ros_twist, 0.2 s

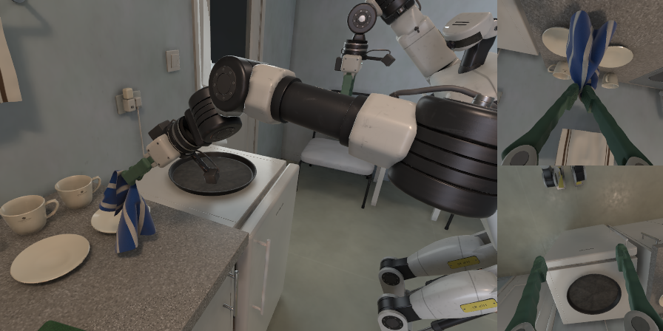R 429 57 1180, 0 0 -100, 0 100 0, 124. L 782 564 1112, 77 6 -63, -7 100 1, 7. Camera 352 959 1412, 35 -82 -45, -91 -41 4

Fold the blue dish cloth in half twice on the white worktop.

right_twist: {linear: {x: -0.001, y: 0.002, z: 0.000}, angular: {x: 0.00, y: 0.00, z: 0.00}}
right_gripper: {position: 0.124}
left_twist: {linear: {x: -0.121, y: 0.002, z: -0.082}, angular: {x: 0.01, y: -0.04, z: 0.01}}
left_gripper: {position: 0.007}
